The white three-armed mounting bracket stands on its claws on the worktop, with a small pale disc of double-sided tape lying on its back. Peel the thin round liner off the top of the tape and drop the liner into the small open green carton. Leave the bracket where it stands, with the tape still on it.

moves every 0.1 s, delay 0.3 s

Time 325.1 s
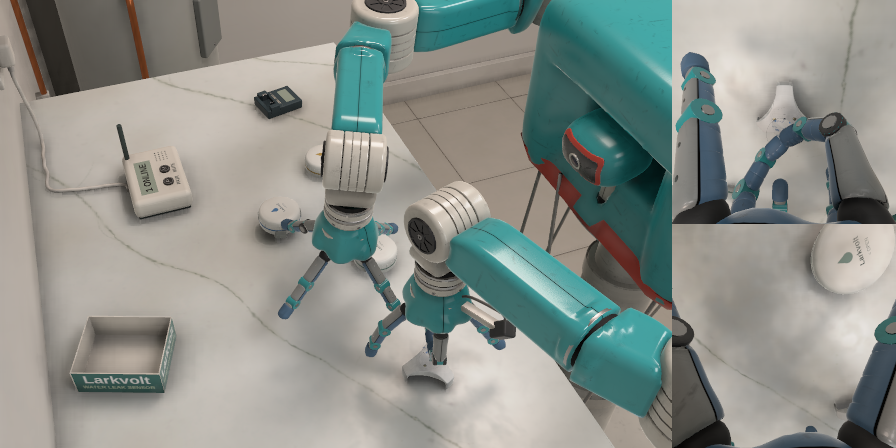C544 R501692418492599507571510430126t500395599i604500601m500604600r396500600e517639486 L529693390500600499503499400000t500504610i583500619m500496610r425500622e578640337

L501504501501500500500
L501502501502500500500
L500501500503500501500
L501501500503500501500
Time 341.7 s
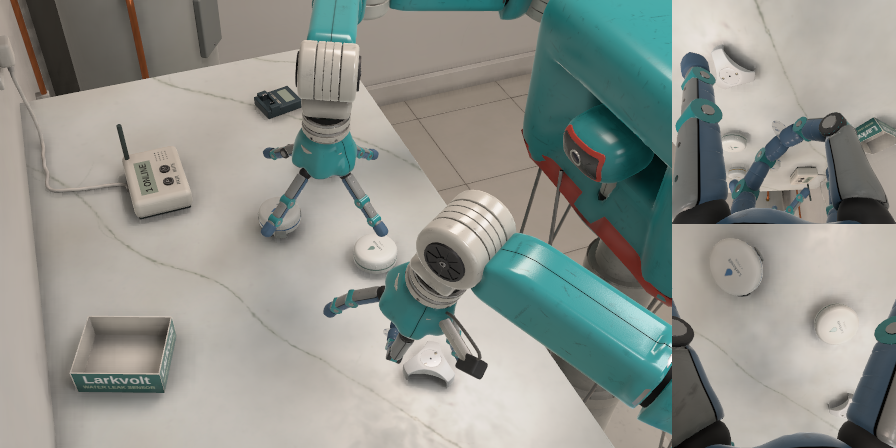C544 R495676442495600504573507432126t500395599i604500601m500604600r396500600e510631508 L514673381473594522471514405000t500504610i583500619m500496610r425500622e589637328

R497488543499498498500 L461492508489508514500
R498489536499499498500 L460492509488508514500
R499492527e505495526 L459493510488508514500
R499494518500499499500 L459493510489508514500
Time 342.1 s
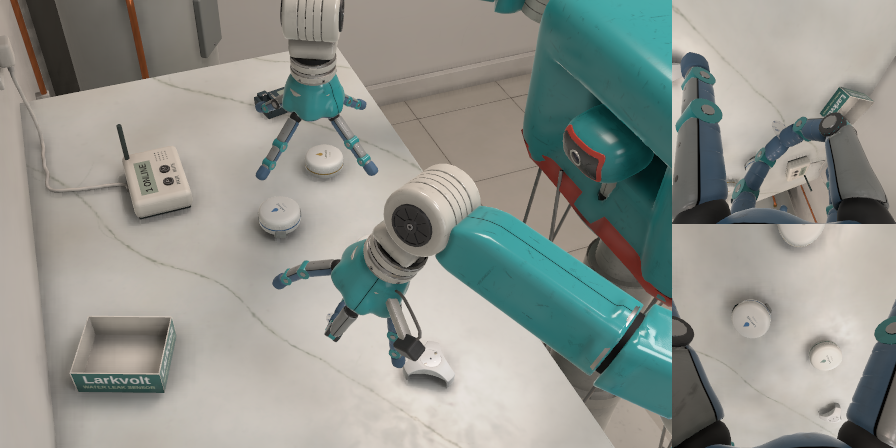C544 R492670462498600501575502434126t500395599i604500601m500604600r396500600e509630528 L498668383456589512459492409000t500504610i583500619m500496610r425500622e581635335

R500496509 L459495511489508514500
L459496511489508515500
R501498501 L459500512489508515500
L459503511489508514500
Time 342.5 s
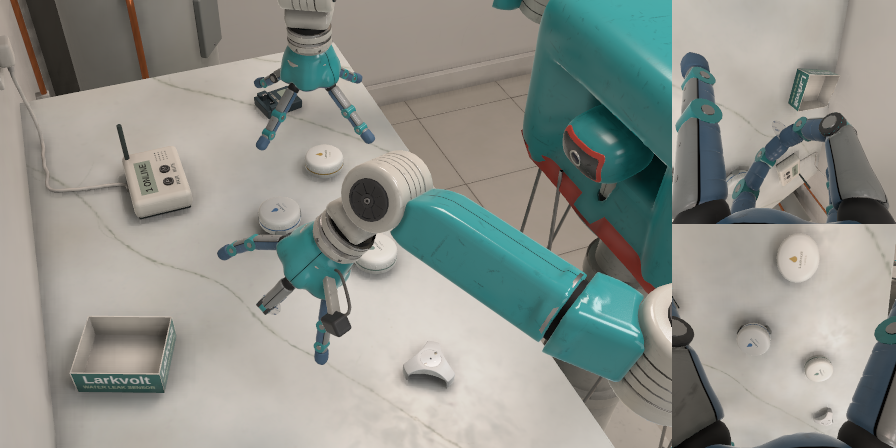C544 R492667473500600500576500435126t500395599i604500601m500604600r396500600e511628540 L479666387440580504452468418000t500504610i583500619m500496610r425500622e572635344

L460508510489508514500
L461512508489508514500
L461520506489508514500
L462526504490507513500
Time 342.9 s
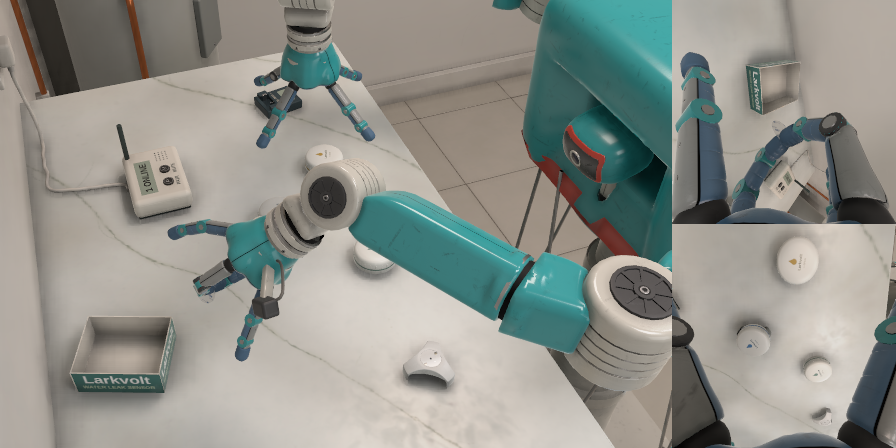C544 R492667473500600501576500435126t500395599i604500601m500604600r396500600e511628541 L461666392425566500452446431000t500504610i583500619m500496610r425500622e565637354

L467528502493505510500
L473526501496503507500
L481519500497502504500
L487514499498501503500
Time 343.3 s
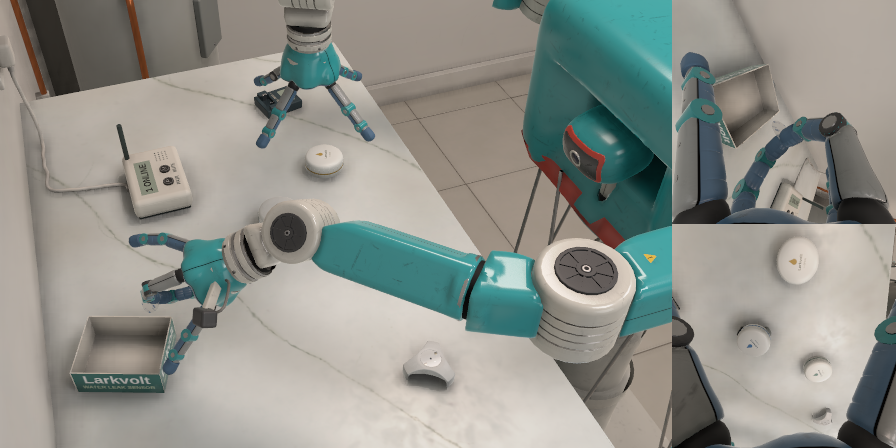C544 R492667473500600501576500435126t500395599i604500601m500604600r396500600e511628541 L444676395414551500457428446000t500504610i583500619m500496610r425500622e559645367

L494508499
L499503500500500501500
R501499500
hold
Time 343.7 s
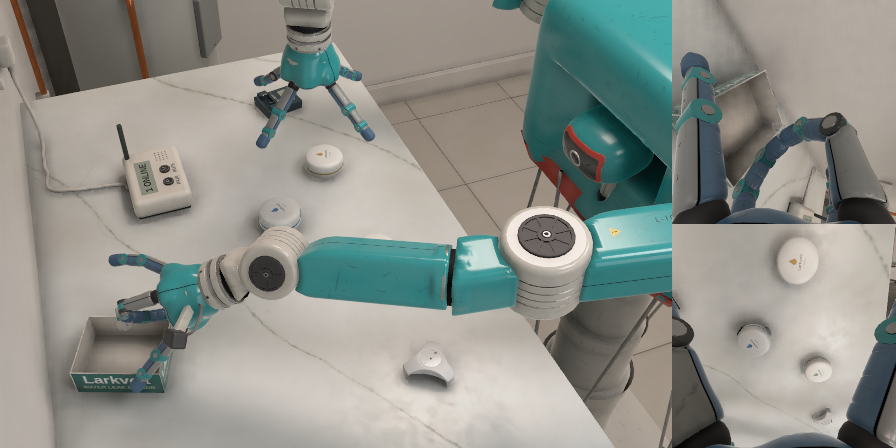C544 R492667473500600501576500435126t500395599i604500601m500604600r396500600e511628541 L436684395411546501460423450000t500504610i583500619m500496610r425500622e555651386

Lt500494496m500512489
Lt500498499i501500500m500505497
Lt500501500m500499500
Lt500502500m500498500
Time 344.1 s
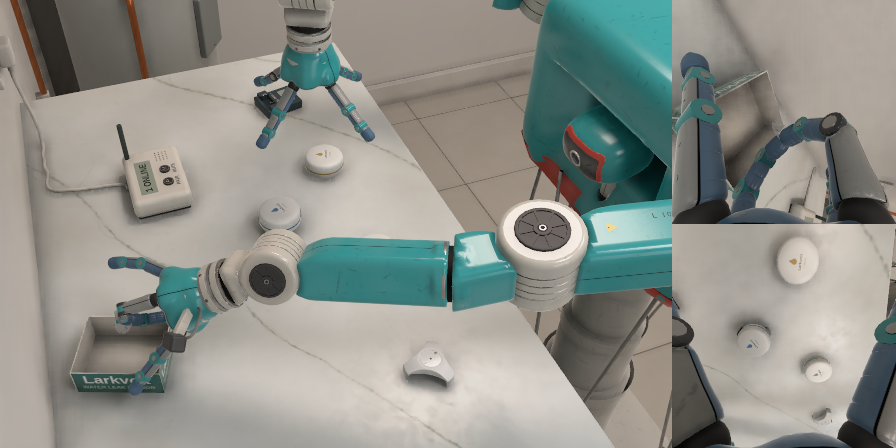C544 R492667473500600501576500435126t500395599i604500601m500604600r396500600e511628541 L436684395411546501460423450000t500504610i583500619m500496610r425500622e555652389

Lt500503499m500497499
Lt500504499i499500501m500496499
Lt500512500i506500496m500488500r491500495
Lt500512501i509500494m500488501r488500494
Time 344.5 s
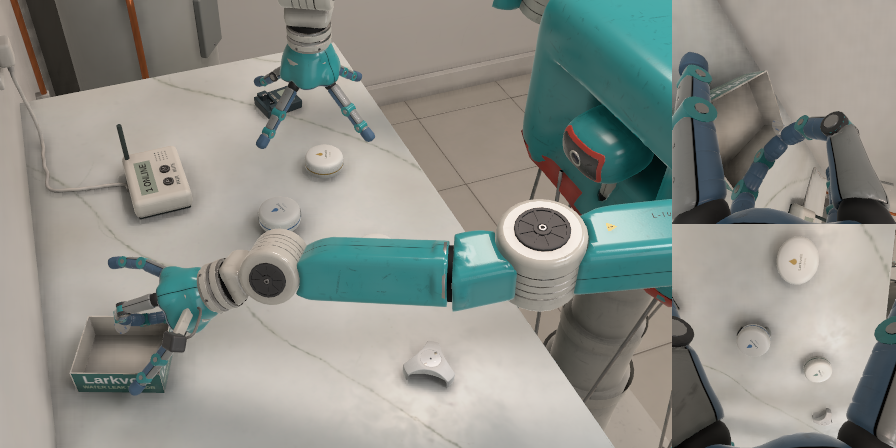C544 R492667473500600501576500435126t500395599i604500601m500604600r396500600e511628541 L436684395411546501460423450000t500506611i583500619m500494610r425500622e555652389

Lt500509501i509500493r485500491
Li507500495m500494501r489500493
Li506500495r491500493
Li506500495r494500495
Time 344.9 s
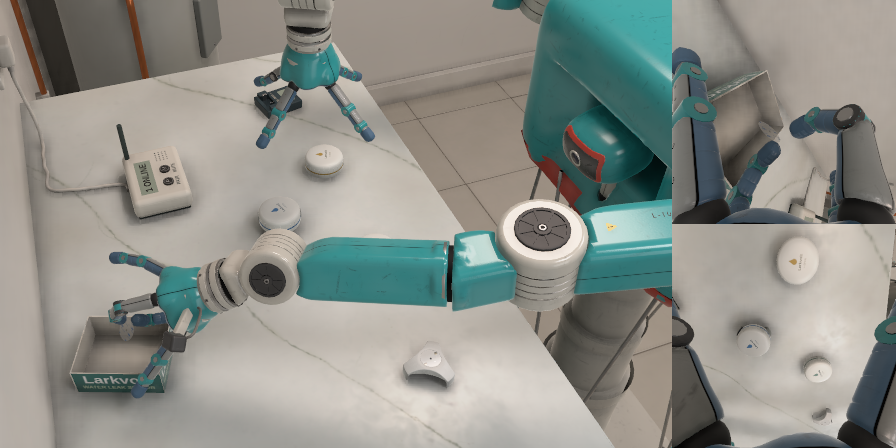C544 R492667473500600501576500435126t500395599i604500601m500604600r396500600e511628541 L436684395411546501460423450020t500518611i588500615m500484610r417500618e555652389

Lr495500496
Lr497500498
hold
hold
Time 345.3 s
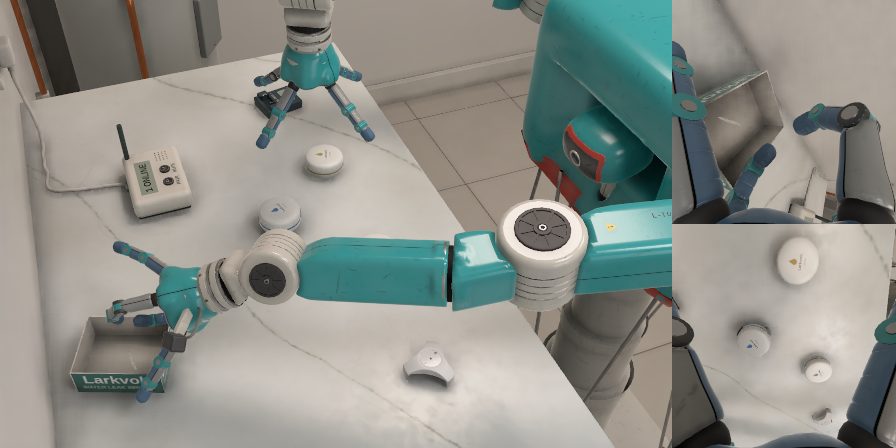C544 R492667473500600501576500435126t500395599i604500601m500604600r396500600e511628541 L436684395411546501460423450026t500520611i595500610m500480611r406500610e555652389

hold
hold
hold
hold
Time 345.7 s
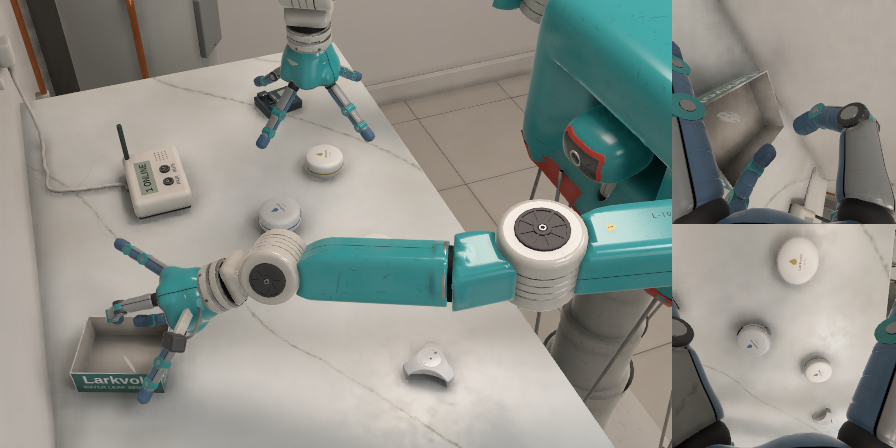C544 R492667473500600501576500435126t500395599i604500601m500604600r396500600e511628541 L436684395411546501460423450027t500520611i596500609m500480611r404500609e555652389

hold
hold
hold
hold
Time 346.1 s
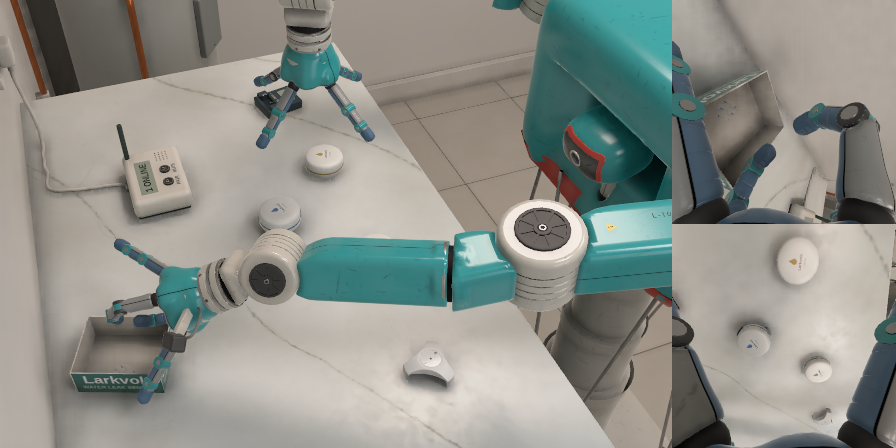C544 R492667473500600501576500435126t500395599i604500601m500604600r396500600e511628541 L436684395411546501460423450027t500520611i596500609m500480611r404500609e555652389

hold
hold
hold
hold
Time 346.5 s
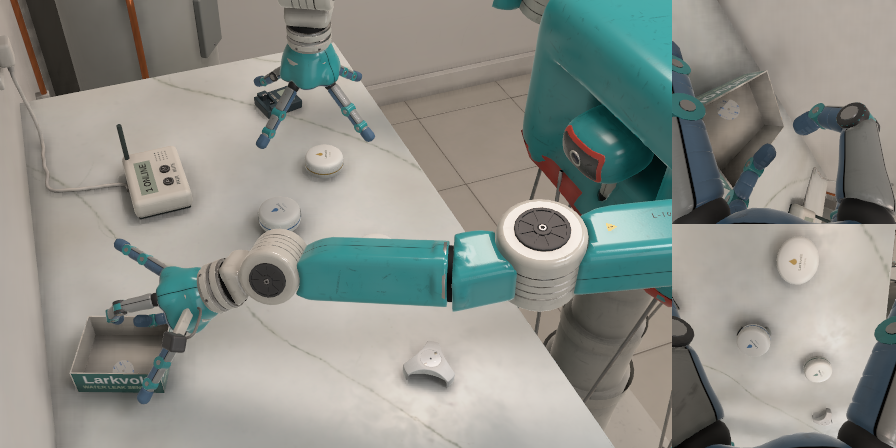C544 R492667473500600501576500435126t500395599i604500601m500604600r396500600e511628541 L436684395411546501460423450027t500520611i596500609m500480611r404500609e555652389

hold
hold
hold
hold
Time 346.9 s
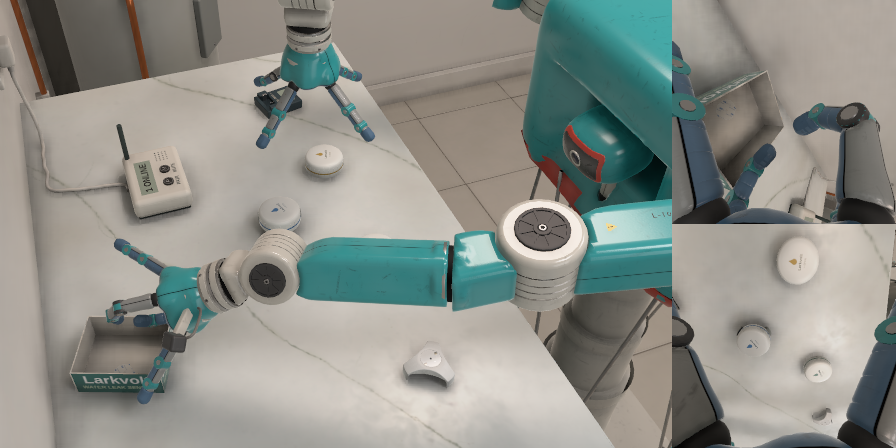C544 R492667473500600501576500435126t500395599i604500601m500604600r396500600e511628541 L436684395411546501460423450027t500520611i596500609m500480611r404500609e555652389

hold
hold
hold
L503488501
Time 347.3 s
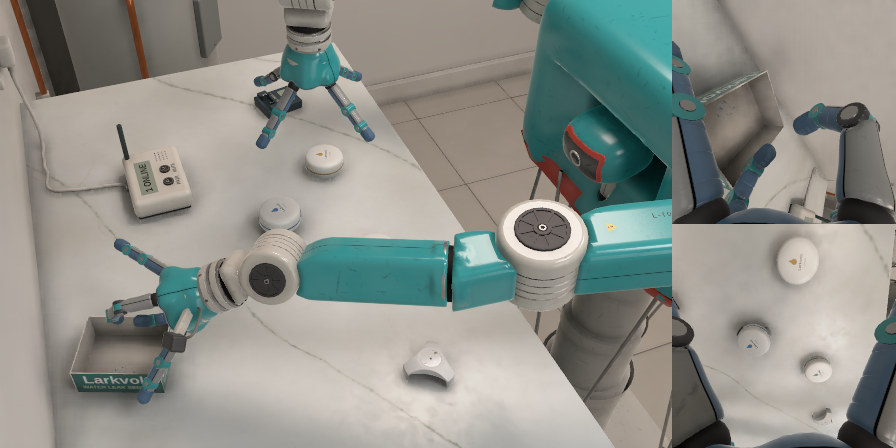C544 R492667473500600501576500435126t500395599i604500601m500604600r396500600e511628541 L436684395411546501460423450027t500520611i596500609m500480611r404500609e555652389

L505477501
L511467499500500499500
L516462499500500497500t500504500m500496500
L523463497500500492500t500512501m500487502
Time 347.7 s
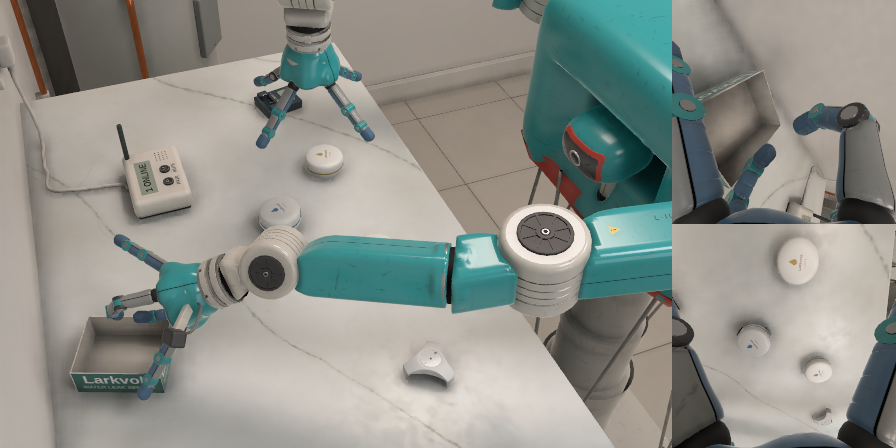C544 R492667473500600501576500435126t500395599i604500601m500604600r396500600e511628541 L436681395411546501460423450027t500520611i596500609m500480611r404500609e555651386

L529467496500500488500t500515506m500479511
L535473494500500486500t500517511
L540479493500500486500m500488508
L545484491500501486500t500506505
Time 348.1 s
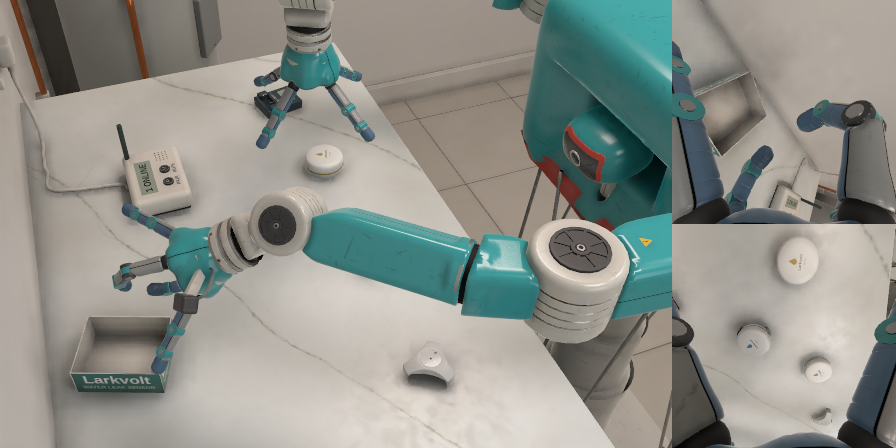C544 R492667473500600501576500435126t500395599i604500601m500604600r396500600e511628541 L444667394415552501454426450040t500527612i596500609m500474612r404500609e558642371

L548487490500501486500
L544491491500500487500
L538493493500500489500t500501500
L529495495501500492500
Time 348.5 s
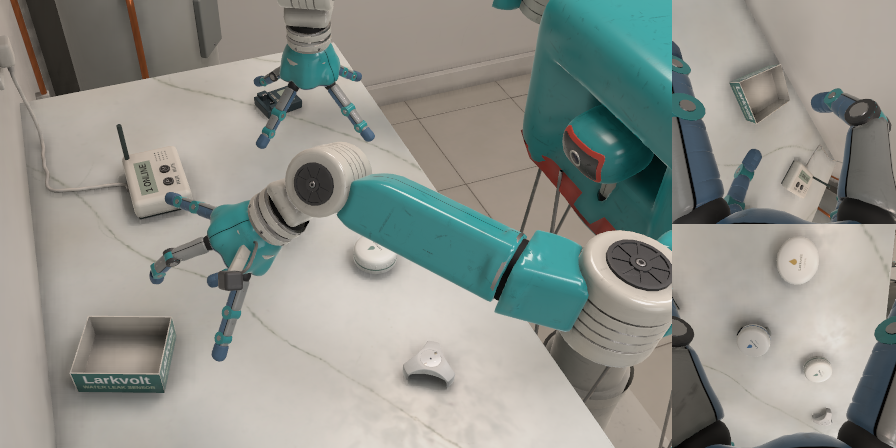C544 R492667473500600501576500435126t500395599i604500601m500604600r396500600e511628541 L461659390427568500441436451069t500540622i596500609m500458622r404500609e564633358

L520496496501500494500t500501500
L511498498
L504498500
hold
